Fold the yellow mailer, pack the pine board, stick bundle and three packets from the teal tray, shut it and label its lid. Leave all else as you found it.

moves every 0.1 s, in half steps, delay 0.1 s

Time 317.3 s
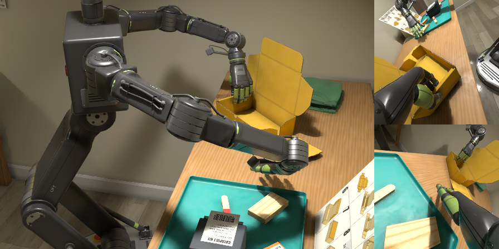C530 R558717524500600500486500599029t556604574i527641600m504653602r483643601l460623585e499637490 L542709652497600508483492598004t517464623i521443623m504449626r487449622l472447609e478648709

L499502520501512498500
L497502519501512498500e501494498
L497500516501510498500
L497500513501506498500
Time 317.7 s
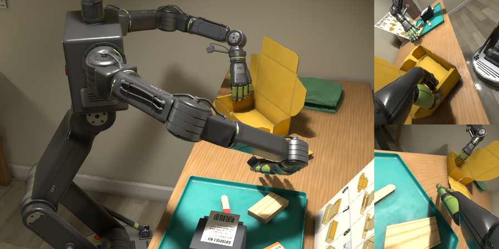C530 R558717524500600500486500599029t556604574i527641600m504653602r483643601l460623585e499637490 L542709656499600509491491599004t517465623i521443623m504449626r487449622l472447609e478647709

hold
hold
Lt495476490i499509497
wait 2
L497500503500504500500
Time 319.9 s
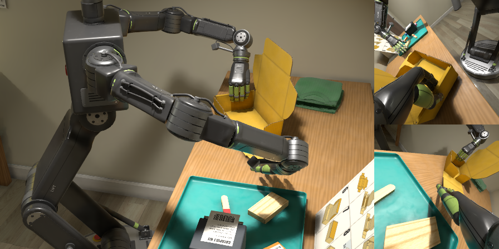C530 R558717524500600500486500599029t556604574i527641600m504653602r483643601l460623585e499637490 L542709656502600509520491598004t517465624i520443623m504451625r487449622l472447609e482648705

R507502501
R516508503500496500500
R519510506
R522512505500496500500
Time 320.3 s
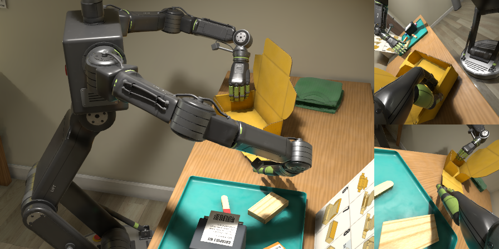C530 R561719525500600500484500599029t556604574i527641600m504653602r483643601l460623585e502639493 L542709656502600509520491598004t517465624i520443623m504451625r487449622l472447609e482648705

R526516507500494500500
R528518511500492500500
R527518515500492500500
R524516518503494500500
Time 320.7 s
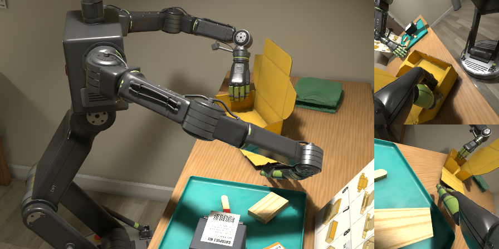C530 R567723527499600501479499598029t556604574i527641600m504653602r483643601l460623585e509645504 L542709656502600509520491598004t517465624i520443623m504451625r487449622l472447609e482648705

R521514528504496501500
R516512537504496501500
R506510539504498501500
R497504537504500501500
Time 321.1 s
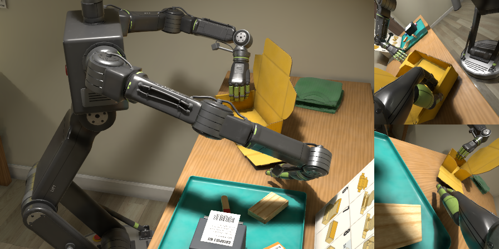C530 R571727535498600505477494597029t556604574i527641600m504653602r483643601l460623585e514653517 L542709656502600508520491598004t517465624i520443623m504451625r487449622l472447609e482648705

R491498532503500500500
R489494525503500500500
R490490521
R491488519503500500500m500501498
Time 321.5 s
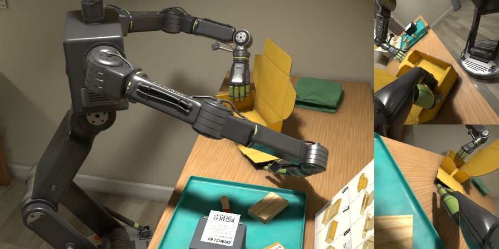C530 R570726540498600507476492597028t556604574i527641600m504653603r483643601l460623585e513650514 L542709656502600509520491598004t517465624i520443623m504451625r487449622l472447609e482648705

R494492513
R495494506
Rm500500499
hold
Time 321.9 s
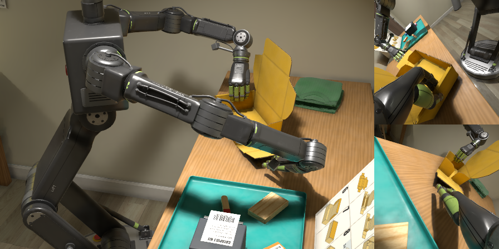C530 R570726541497600508476492597028t556604574i527641600m504653602r483643601l460623585e513649513 L542709656502600509520491598004t517465624i520443623m504451625r487449622l472447609e482648705

Rm500499501 Li501510496m501517489
Rm500502499
R497498500m500501500
Rm500500501
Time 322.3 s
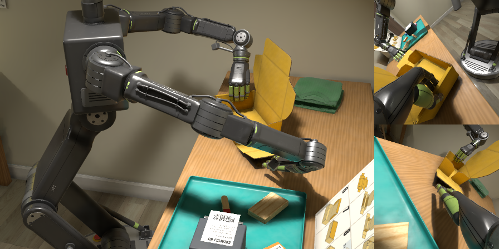C530 R570726541497600508476492597029t556604574i527641600m504654601r483643601l460623585e513650513 L542709656502600509520491598004t517466624i521443623m504451625r487449622l472447609e482648705

R497496500m500499501
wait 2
Rm500501499
Lt495487496i500505499m501509495
Rm500501499 Lt500499500i500501500m500501500
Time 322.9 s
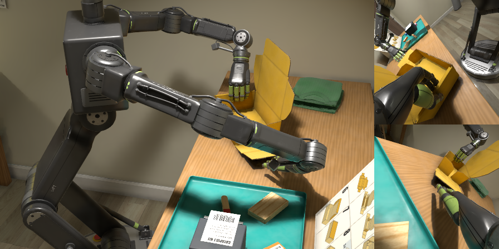C530 R570726541497600508476492597028t556604574i527641600m504653602r483643601l460623585e513650513 L542709656502600509520491598004t517466624i522443623m504451625r487449622l472447609e482648705

Lt500502500i500498500m500498500r500498500l500498500
Lt499503500i500495500m499496500r500495500l500495500
Lt498509500i500487501m499481502r500482501l500484500
Lt497522499i500476502m499471501r500472500l500476500
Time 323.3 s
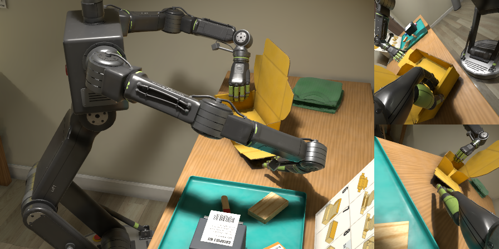C530 R570726541497600508476492597029t556604574i527641600m504654602r483643601l460623585e513650513 L542710656502600509520491598011t518469624i522440623m505447625r487446621l472443609e482648705

Lt498517500m499474500r500478500l500482500
Rm500501499 Lt499509500i499491501m500488498l501487500
Lt499501500m500497499l501494499
Rm500499500
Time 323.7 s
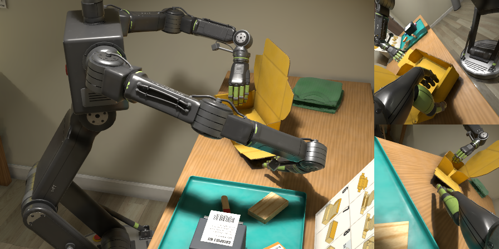C530 R570726541497600508476492597029t556604574i527641600m504654601r483643601l460623585e513650513 L542710656502600509520491597051t515486624i521420626m504421626r487421622l473420610e482648705

Rm500499500
hold
Rm500501500
Rm500501500
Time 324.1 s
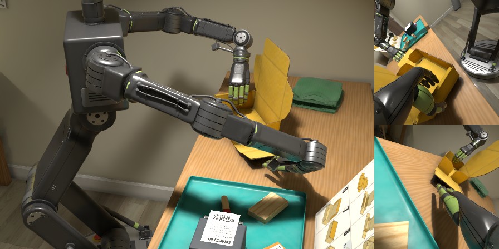C530 R570726541497600508476492597029t556604574i527641600m504654602r483643601l460623585e513650513 L542710656502600509520491598051t515486624i521421626m504421626r487421622l473418609e482648705

hold
hold
hold
Rm500500499 L496480502497494500500t500502500i500498500m500498500r500497500l500497500
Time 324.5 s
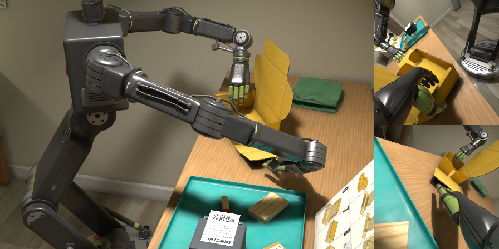C530 R570726541497600508476492597028t556604574i527641600m504653603r483643601l460623585e513650513 L542709656502600509520491598051t515486624i521421626m504421626r487421622l473418609e482648705

L495460503497488500500t500505500i500495500m500495500r500494500l500494500
Rm500500499 L496454505496484499500
Rm500499500 L496458502494482500500t500504500i500495500m500495500r500496500l500497500
Rm500503495 L495464496492480501500t500508500i500492500m500492500r500492500l500496500e490486515
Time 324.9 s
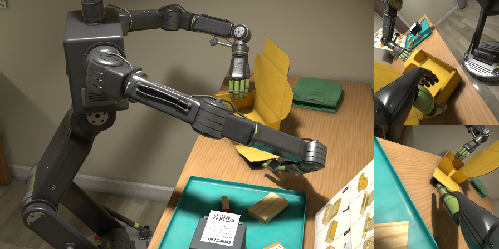C530 R570726541497600508476492597026t556604574i527641600m504649607r483643601l460623585e513650513 L542701657501600506509494599060t515491624i521416626m504416626r487415622l473412609e479645709

L498470487492478501500t500505500i500495500m500495500r500495500l500499501
L500476479492474501500t500514500i500488500m500487500r500487500l500492497
L500482466490474499500t500506500i500495500m500495500r500495500l500494498
L506490447490478499500t500513499i500488499m500487499r501490499l500489495
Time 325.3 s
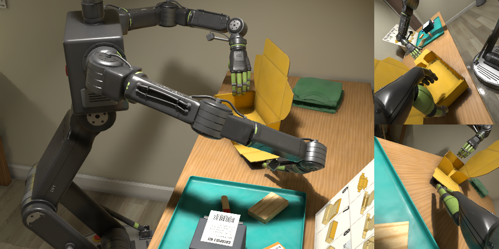C530 R570726541497600508476492597027t556604574i527641600m504650606r483643601l460623585e513650512 L542696653500600500493500600081t515501625i521405626m504405626r487405622l472407608e477644712

L512496428491484498500t500506499i500494499m500493499r500493499
L517498409491488498500t500511497i500489497m500488498r500489498l500494496e533504465
Rm500504495 L520498401493490499500t500504499i500496499m500495500r500494500l500495497e541500456
L519500408494492498500t500507497i500493497m500494498r500493498l499493496e540504453
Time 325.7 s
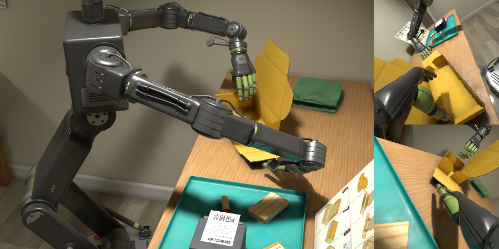C530 R570726541497600508476492597027t556604574i527641600m504650606r483643601l460623585e513650513 L545695635501600493481507598096t515511623i521395624m504394624r487394621l472398603e483644705

Rm500499500 L515504418494496498500r500496499e535510453
Rm500499500 L513508430m500497499l500497498
Rm500503496 L513516440497500497500i500497498
Rm500506493 L510518448
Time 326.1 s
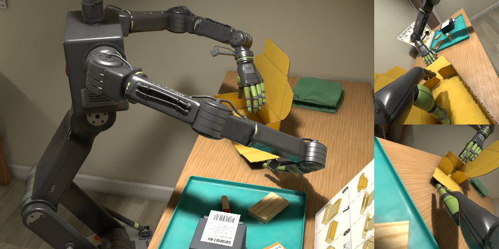C530 R570726541497600508476492597025t556604574i527642600m504647609r483643601l460623585e513650512 L549697617502600490478510597096t515517620i521394624m504390623r487389620l472392600e490647695

L508516454496500499500
L506514463
L503512469
Rm500502497 L502506483
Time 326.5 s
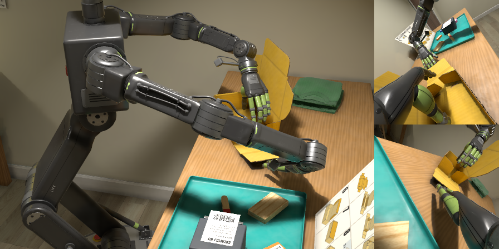C530 R570726541497600508476492597027t556604574i527642600m504651606r483643600l460623585e513650512 L552701607502599488478512597096t515516621i521394624m504389623r487389620l472392599e493650688

Rm500503496 L498500496
Rm500504495
Rm500504496
hold
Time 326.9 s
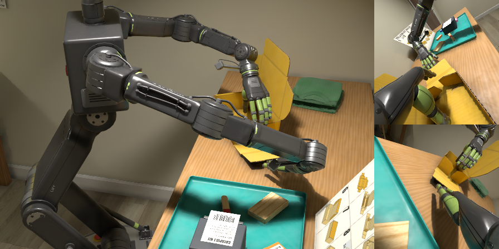C530 R570726541497600508476492597028t556604574i527642600m504652605r483643600l460623585e513650512 L552702606502599488478512597096t515517620i521394624m504389623r487389620l472392599e494650687

Rm500502497 L497506500
Rm500502497 L497514497
Rm500502497 L495524496498500499500e501510493
Rm500501498 L494534498
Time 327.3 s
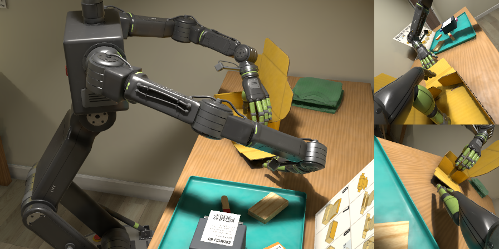C530 R570726541497600508476492597029t556604574i527642599m504654602r483643600l460623585e513650512 L552704605503599488478512597096t515517620i521394624m504389623r487389620l472392599e493651686

L496538499
L497540500
Rm500499500 L499536502
L497532503
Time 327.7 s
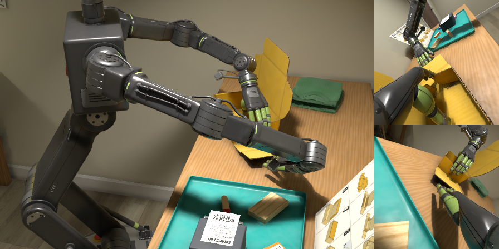C530 R570726541497600508476492597029t556604574i527642599m504654601r483643600l460623585e513650512 L551714605503599488478513597096t515517620i521394624m504389623r487389620l472392599e493656685

Rm500499501 L497526503
Rm500501500 L497518503i501495497
Rm500500501 L497510503i501494497
Rm500501500 Li501493496
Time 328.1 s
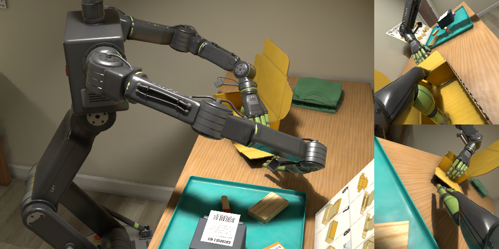C530 R570726541497600508476492597028t556604574i527642599m504653602r483643600l460623585e513650512 L552719605503599488478513597096t515517620i521393624m504389623r487389620l472391599e492659684

Li500496498
Lt501499501i500498499
Lt500498501i500501500m500501500r500502501
L496502505t500495502i500502501m500503501
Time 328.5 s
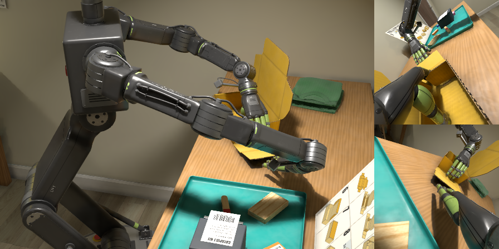C530 R570726541497600508476492597029t556604574i527642599m504654602r483643600l460623585e513650513 L552719605503599488478512597096t515517621i521394624m504389623r487390620l472391599e492659683

L495502506t500492502i500504501m500504501r500503502
L495502506497500500500i500503501r500508501
L495502506t500493502i500503501m500502501r500503501
L495502506t500493502m500502501
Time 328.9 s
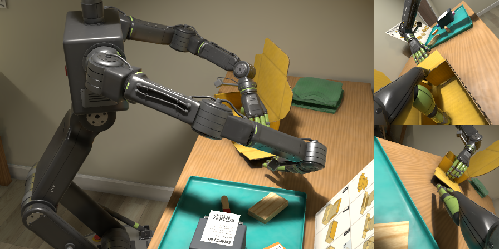C530 R570726541497600508476492597029t556604574i527642599m504653602r483643600l460623585e513650513 L551718606503599488478512597096t515513622i521398625m504393625r487396622l472391599e492659684

L496502505i500502501r500499500
L498502506r500501500
L496502507m500501500r500503500
Lt500495502i500501500
